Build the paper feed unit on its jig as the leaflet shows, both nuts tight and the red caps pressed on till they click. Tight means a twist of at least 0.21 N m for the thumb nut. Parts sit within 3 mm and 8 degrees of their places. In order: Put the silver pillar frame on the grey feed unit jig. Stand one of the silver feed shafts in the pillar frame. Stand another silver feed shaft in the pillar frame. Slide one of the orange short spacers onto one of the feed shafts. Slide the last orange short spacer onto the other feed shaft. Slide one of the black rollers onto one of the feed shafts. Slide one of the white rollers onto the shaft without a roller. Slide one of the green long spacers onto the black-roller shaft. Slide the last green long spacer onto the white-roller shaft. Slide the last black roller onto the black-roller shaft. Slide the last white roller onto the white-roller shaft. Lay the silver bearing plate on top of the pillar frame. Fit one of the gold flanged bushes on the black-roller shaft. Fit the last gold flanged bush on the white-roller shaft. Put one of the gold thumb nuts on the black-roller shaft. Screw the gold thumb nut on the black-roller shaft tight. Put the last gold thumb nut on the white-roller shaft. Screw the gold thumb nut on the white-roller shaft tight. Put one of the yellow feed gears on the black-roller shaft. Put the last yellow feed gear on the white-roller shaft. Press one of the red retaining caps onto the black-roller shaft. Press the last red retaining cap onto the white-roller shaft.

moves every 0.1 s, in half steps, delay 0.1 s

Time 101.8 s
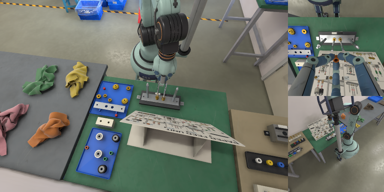C562 R518627336499600500577501436011t500487646i512506646m488507646e499530413

R500498500500500497500
hold
R500500500500500500500
hold
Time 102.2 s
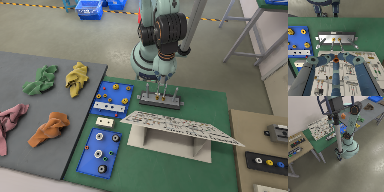C562 R518627336500600500577500436011t500487646i512506646m488507646e500530414

hold
hold
R512504504
R524508505
R525512506
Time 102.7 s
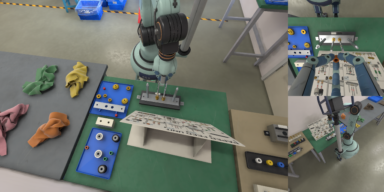C562 R519627336500600500577500436011t500487646i512506646m488507646e499530413

R521514505
R513514502
R507512500
R503512500
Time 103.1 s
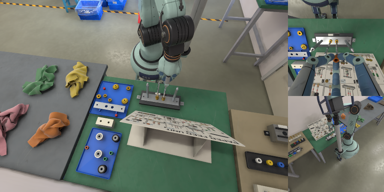C562 R524630337500600500577500436011t500487646i512506646m488507646e498530411

R501514498
R500516500
R500520500
R500528500
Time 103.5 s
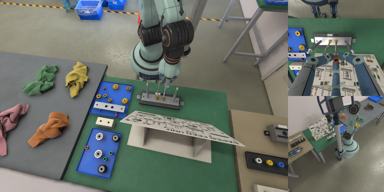C562 R524633337500600500577500436011t500487646i512506646m488507646e499530409

R500536500
R499542502t500506497i489496494m510495494
R499548502
R500550500
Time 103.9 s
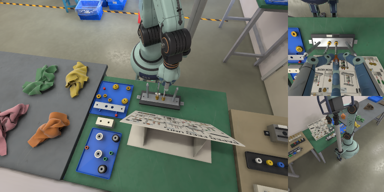C562 R524641337500600500577500436011t500487646i512506646m488507646e500530405

R503546500
R502544501
R500540500
R498532499
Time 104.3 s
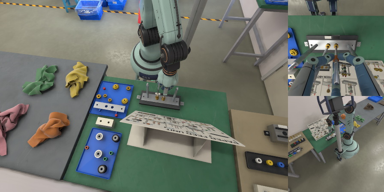C562 R525651337500600500577500436010t500487646i512507646m488507646e503531398

R497522500t500505498i492497496m508496496
R500512500t500502499i497499499m503499499
Rt500499500i501500500m499501500
Rt500497500i503501500m497502500
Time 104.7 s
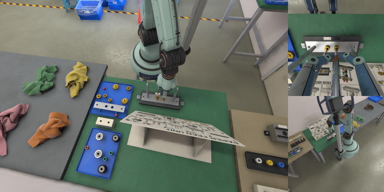C562 R524656337500600500577500436011t500487646i512507646m488507646e504531394

R500498500t500496500i503502500m497502500
hold
Rt500497500
Ri502501500m499501500
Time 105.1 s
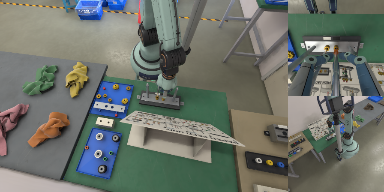C562 R524656337500600500577500436018t500483646i515509646m485509646e504531394

Rt500498500m499501500
Rt500498501
Ri501501501
hold
Rm499500500
R500498500
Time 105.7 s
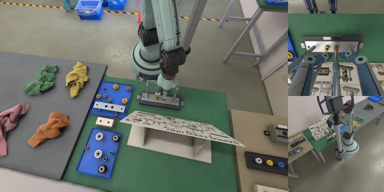C562 R524656337500600500577500436024t500480647i517510647m483510646e504531394

R500480500
R500460500
R500438503
R500424503
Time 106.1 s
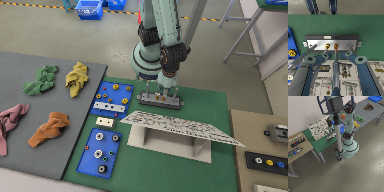C562 R524650337500600500577500436024t500480647i517510647m483510646e503531397

R500418503
R500424503
R500440500
R500458497
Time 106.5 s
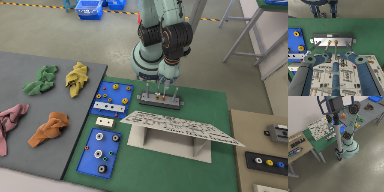C562 R524633338500600500577500436024t500480647i517510647m483510646e499530409

R500480497
hold
hold
hold
Rt500497501i503501501m497502501
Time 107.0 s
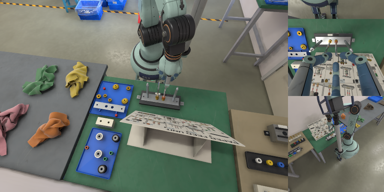C562 R524629337500600500577500436024t500480647i517510647m483510646e498530412

Rt500482505i515509504m485509505
Rt500460505i535520504m466520505
Rt500449500i546526500m454527500
Rt500456496i541523496m460523496
Rt500474494
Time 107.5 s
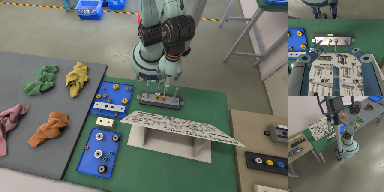C562 R524629337500600500577500436092t500444652i546527652m454527652e498530411

hold
Rt500496498
Ri501501499
hold
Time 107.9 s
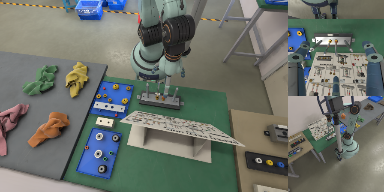C562 R524629337500600500577500436142t500418647i571541647m430540647e498530411

hold
R479498488t500513501i490494500m510495500
R453494473
R427494465t500512500i490494500m509495499
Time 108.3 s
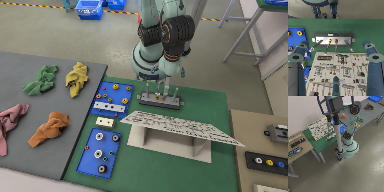C562 R523629336500600500577500436142t500420647i569540647m432540647e499530411

R409496459t500507499i491495499m508495499
R399502455t500505499i491495499m508495499
R401512456t500505500i491495500m509494500
R404520456t500506500i490494500m510494500
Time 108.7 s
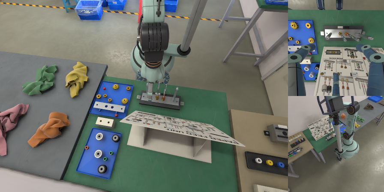C562 R504629328501600500577500436113t500434647i555532647m444532647e504530406

R405528457t500507500i489494500m510494500
R409536452t500508500i490494500m510494500
R408542446t500508500i490494498m510494499
R409540442t500508500i490494494m510494495
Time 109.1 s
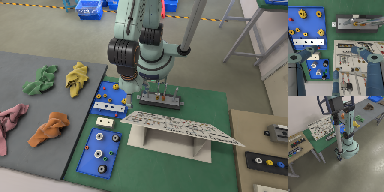C562 R484634318501600501577500436091t500442647i544525647m456526647e503532392

R413536440t500508500i490494490m510494491
R416538435t500508500i489494488m512494487
R420542430t500512495i490494491m510494490
R419544427t500512491i490495495m510495494
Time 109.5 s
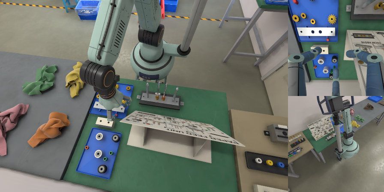C562 R464642305501600501577500436064t500451647i531517637m469518638e495538374

R420546430t500512489i491495499m509495499
R422546430t500512490i495497500m505497500
R429544432t500510494i496498500m504497500
R427544433t500508497
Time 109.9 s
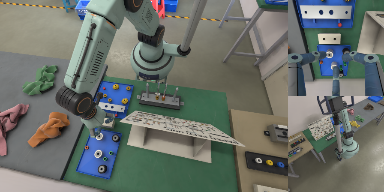C562 R447652290501600501577500436037t500467636i520512633m480512633e484550357

R423548432t500505499
R428548439t500504500
R438546443t500505500
R459534458t500504499i498498499m503499499
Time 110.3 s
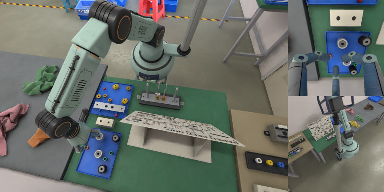C562 R431662276501600501577500436029t500475633i518511633m481510633e473567345

R479522475t500502500i500499500m501500500
R492512487
R496506495
Rm499500500
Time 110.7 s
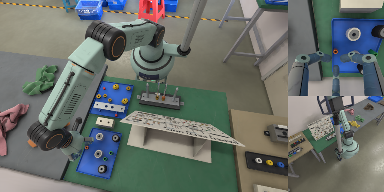C562 R424667270500600501577500436025t500479632i518510632m483510632e468577340

Ri500501500
hold
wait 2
R498520499
R496538499
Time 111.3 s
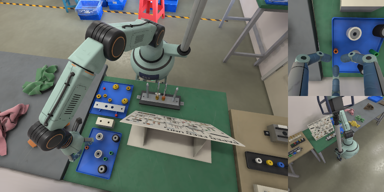C562 R424667270500600500577500436026t500479633i518511632m482510632e468577340

R497548500
R499546502
R502538501
R501528498
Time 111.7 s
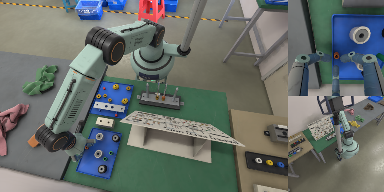C562 R424677270500600500577500436026t500479633i518511632m482510632e467581338

R500516500
hold
hold
Rt500505500i496497500m504498500
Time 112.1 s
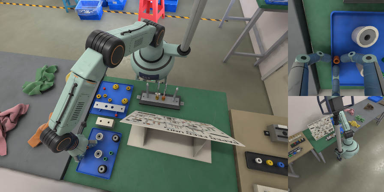C562 R424681270500600500577500436026t500479633i518511632m482510632e466583337

hold
Rt500505500i496497500m504498500
Rt500504500i496497500m504498500
Rt500504500i496498500m504498500
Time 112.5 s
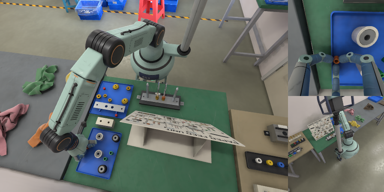C562 R424681270500600500577500436016t500484633i514508633m486508632e466583337

Rt500504500i496498500m504498500
Rt500502500i498499500m504498500
Rt500501499i497499498m502499498
Rt500502497i495497496m504497496
hold
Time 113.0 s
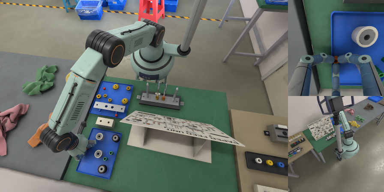C562 R424680270500600500577500436011t500487633i512507633m488507633e466583337

Rm504498497
hold
Rt500503498m505498497
Rt500504498i495497497
Ri494497496m506497496
R500498500
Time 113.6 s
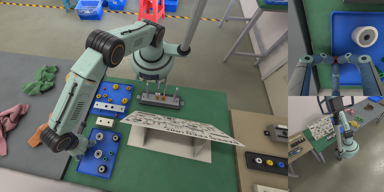C562 R424680270500600500577500436010t500486632i511506632m488506632e466583337

R502480501i494496496
R504460501
R508456503
R516460509
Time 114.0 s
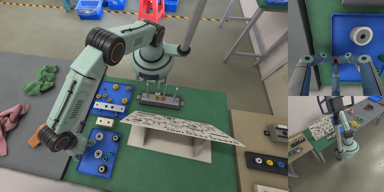C562 R424676270500600500577500436010t500487632i511506632m489506632e467580338

R533460523
R551454542
R564450555
R569450562
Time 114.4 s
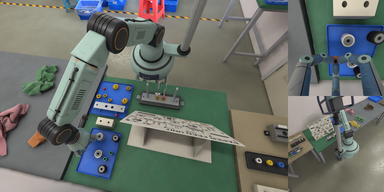C562 R431667275500600500577500436010t500486632i511506632m489506632e472569343

R568452563
R569450562
R573454562
R577460565
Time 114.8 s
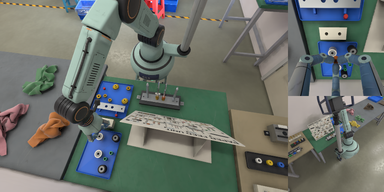C562 R446656289499600499577500436010t500486632i511506632m489506632e483552356

R577462568
R576460569
R579462569
R580466567
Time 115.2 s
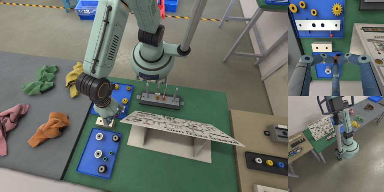C562 R463648303499600499577500436010t500486632i511506632m489506632e494540371

R581468565
R583466562
R587464557
R586464552
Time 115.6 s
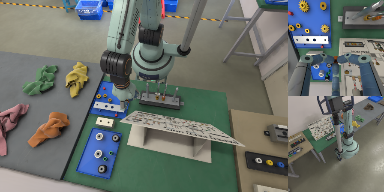C562 R481640318499600499577500436010t500486632i511506632m489506632e503532389

R586462552
R585460553
R575464549
R564472541
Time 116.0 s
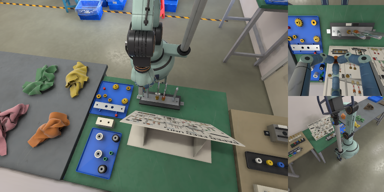C562 R499632329499600499577500436010t500486632i511506632m489506632e505530407

R546480528
R527490517
R516498509
R508502503
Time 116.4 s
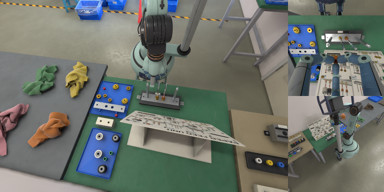C562 R509628336499600500577500436010t500486632i511506632m489506632e502530415

hold
hold
hold
hold
hold
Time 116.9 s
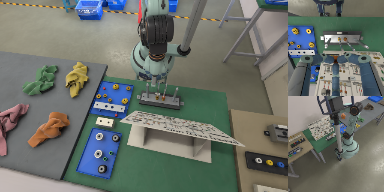C562 R510628337500600500577500436010t500486632i512506632m489506632e502530415

R514504505
R523508509
R523510509
R520512507
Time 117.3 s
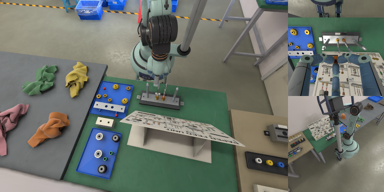C562 R513629338500600500577500436010t500486632i512506632m489506632e501530416

R514516505
R506518502
R502516501
R500516500
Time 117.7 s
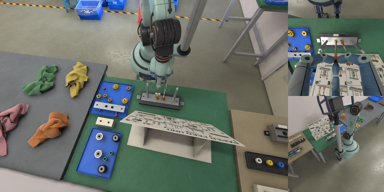C562 R516633339500600500577500436010t500486632i512506632m489506632e500530414

R500518500
R500522500
R500532500
R500544500
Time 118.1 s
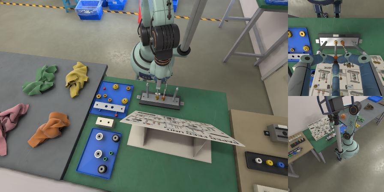C562 R516637339500600500577500436010t500486632i512506632m489506632e501530412

R500552500
R500556500
R500554500
R500552500
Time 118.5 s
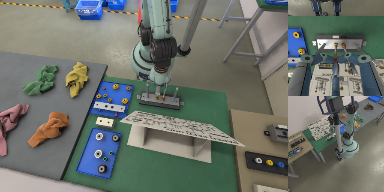C562 R516649339500600500577500436010t500486632i512505632m489506632e502530405

R498540499
R498530499i495498497m504498498
R500516500t500501499i498499499m501499499
R499504502t500499500i501501500m499500500
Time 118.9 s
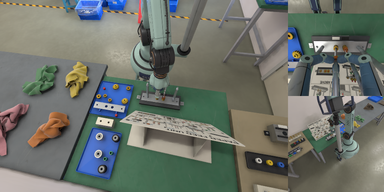C562 R516657338500600500577500436010t500487632i511506632m489506632e503531397

Rt500496500i503502500m497502500
Rt500494500i505503500m495503500
Ri505503500
Ri504503500
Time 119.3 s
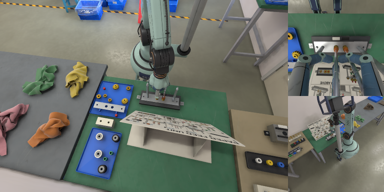C562 R515657338500600500577500436018t500482632i514508632m485508632e503531397

Rm498502500
Rm499501501
hold
hold
R500482500
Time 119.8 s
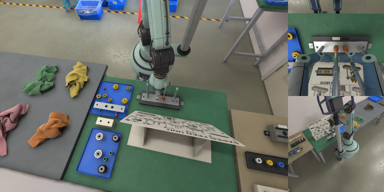C562 R515657338500600500577500436024t500480632i517510632m483510633e503531397

R502460501
R500438503
R502424501
R503420500
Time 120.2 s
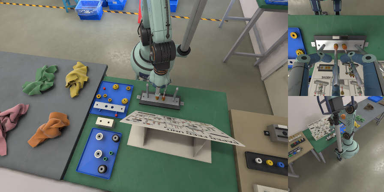C562 R515649339500600500577500436024t500480632i518510632m483510633e502530404

R504422498
R501438496
R499456494
R498478496
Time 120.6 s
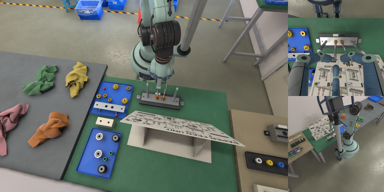C562 R516633338500600500577500436024t500480632i518510632m483510633e500530414

R498494499
R500500500
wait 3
Rt500497503i502501503m498501502
Rt500485511i513508511m487508510
